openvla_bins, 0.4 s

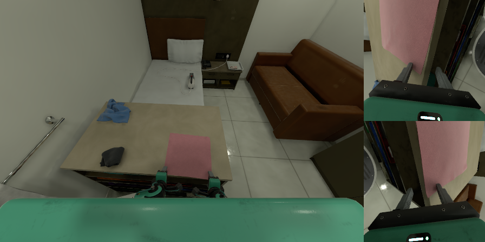R 152 321 664, 4 -4 100, 5 -100 -4, 63. L -95 300 681, 4 -3 100, -5 100 3, 62. Base. Head 0 50. Camera 1504, 0 -64 -77

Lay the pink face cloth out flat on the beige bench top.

128 132 126 128 128 128 145 127 135 123 128 128 128 143 128 128 128 128 128
